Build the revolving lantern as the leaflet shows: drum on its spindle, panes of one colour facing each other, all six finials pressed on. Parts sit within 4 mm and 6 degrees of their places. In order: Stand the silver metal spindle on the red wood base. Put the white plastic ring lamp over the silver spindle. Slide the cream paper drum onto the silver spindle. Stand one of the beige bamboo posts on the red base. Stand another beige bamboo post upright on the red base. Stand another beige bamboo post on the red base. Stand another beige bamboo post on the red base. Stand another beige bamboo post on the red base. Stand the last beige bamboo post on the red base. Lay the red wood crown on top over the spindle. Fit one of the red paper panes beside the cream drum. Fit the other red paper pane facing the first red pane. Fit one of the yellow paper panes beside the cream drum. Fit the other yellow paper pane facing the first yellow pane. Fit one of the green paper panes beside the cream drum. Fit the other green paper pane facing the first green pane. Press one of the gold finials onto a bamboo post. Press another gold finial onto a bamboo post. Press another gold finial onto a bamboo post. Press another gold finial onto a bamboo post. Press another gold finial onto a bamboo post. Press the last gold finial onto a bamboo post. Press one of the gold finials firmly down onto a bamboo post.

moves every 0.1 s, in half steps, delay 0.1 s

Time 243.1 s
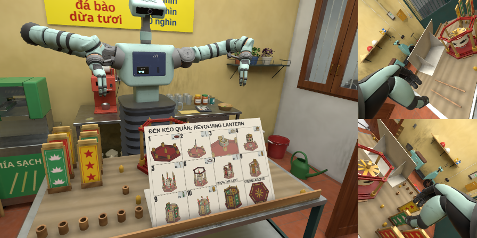C519 R422549455502600495540495409032t513517604i518562605m503562605e340494499 L577541508500600500512500599029t512481604i517440606m503440605e581498604

R448546483497512500500
R462550488497510500500
R478552493
R489552498500502500500
R497550502500502500500
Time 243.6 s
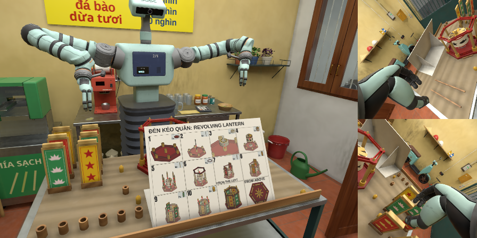C519 R412566451503600493532493406032t513517604i518562605m503562605e338496500 L577541508500600500512500599029t512481604i517440606m503440605e581498604

R500538503
R498524501
R498510501
hold
hold
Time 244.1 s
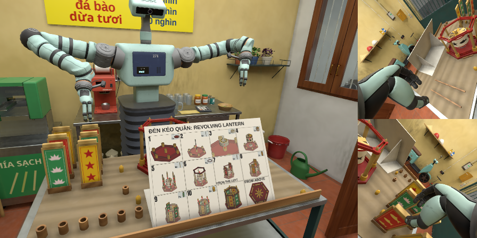C519 R412572451502600493532493405032t513517604i518562605m503562605e339499498 L577541508500600500512500599029t512481604i517440606m503440605e581498604

hold
R500496503
hold
R500496503
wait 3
R501500502
R501504502t500501500
R500508503t500505499i500497500m500499500
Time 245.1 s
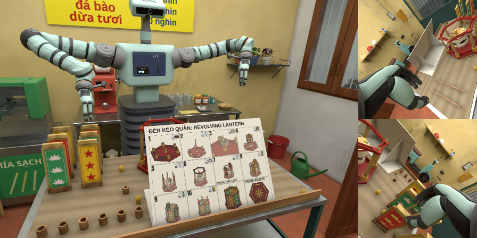C519 R412573451502600493532493405032t513517604i518562605m503562605e339500497 L577541508500600500512500599029t512481604i517440606m503440605e581498604

R500508503t500501500i500499500
R500508503t500504500i500498500
R501508504t500500501m500498500
R502508503t500502500i500498500m500499500
R501508502t500499500i499500500e499516498
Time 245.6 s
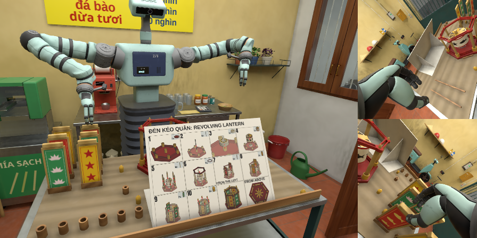C519 R413576451502600493532493405027t513520605i518559605m503560605e339502496 L577541508500600500512500599029t512481604i517440606m503440605e581498604

R498506501e497522502
R500508503t500499500m500499500e494526502
R500506503e492530503
R498506501i501499500e492534506
R498504501
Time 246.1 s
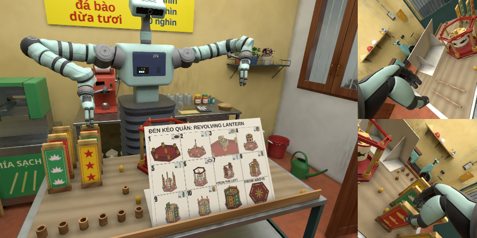C519 R413578451502600493532493405027t513519605i517559605m503559605e337509497 L577540508500600500512500599029t512481604i517440606m503440605e581498604

hold
hold
hold
Rt500503500i500498500m500498500
Rt500505500i500496500m500496500
Ri500496500
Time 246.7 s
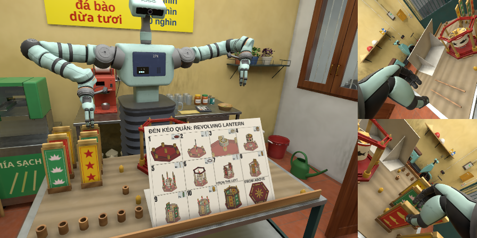C519 R413579451502600493532493405023t513522605i518557605m503557605e337510497 L577541508500600500512500599029t512481604i517440606m503440605e581498604

Rt500505500i500496500m500496500
Rt500504500i500495500m500496500
Rt500504500m500496500
Rt499504500i500495500m500496500
Rt499504500i500495500m500496500
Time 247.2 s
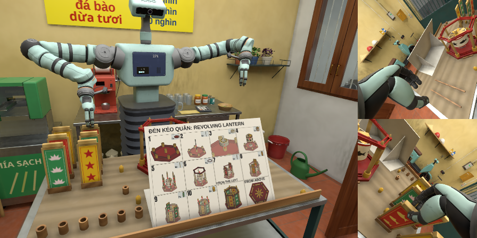C519 R413579451502600493532493405010t513528605i518550606m503551605e337510497 L577541508500600500512500599029t512481604i517440606m503440605e581498604

Rt500501500i500498500m500496500
Rt500500499i500501500m500495501
Rt500505499i499497499m501500500
Rt501511497i499494498m500500499
Rt501514496i499491497m500499498
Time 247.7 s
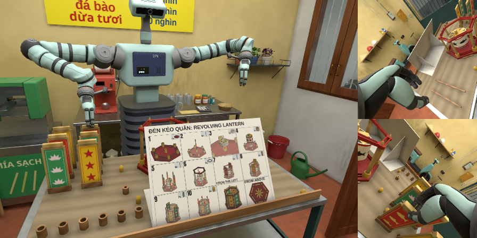C519 R413579451502600493532493405008t513529605i518549605m503550605e337510497 L577541508500600500512500599029t512481604i517440606m503440605e581498604

Ri500492497m500497498
Rm500496498
R498494501
R498486501
R500474503
R500460503
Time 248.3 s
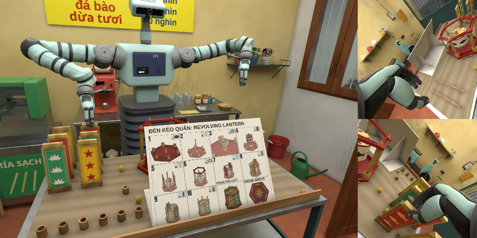C519 R413576451502600493532493405008t513529605i518549605m503550605e337508497 L577541508500600500512500599029t512481604i517440606m503440605e581498604

R500450503
R508440504501504502500
R519430506501508502500
R526426509502510499500
R526426509502510499500
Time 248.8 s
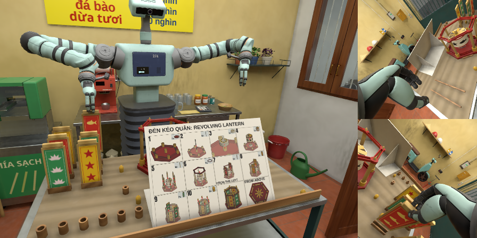C519 R417560453502600494527494404008t513529605i518549605m503550605e338502497 L577541508500600500512500599029t512481604i517440606m503440605e581498604

R526426506500510500500
R526424506500512500500
R526424506501512502500
R529426509501512502500
R538436512500516500500
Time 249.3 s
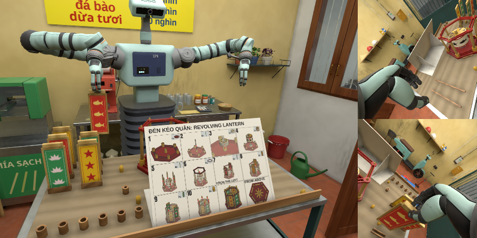C519 R424539454501600494516494401007t513529604i518549605m503550605e346501488 L577541508500600500512500599029t512481604i517440606m503440605e581498604

R549446514500520500500
R559456517500522500500
R568462520500524500500e595456440
R571466521500526500500e600438454
R569470517500526500500e598434469
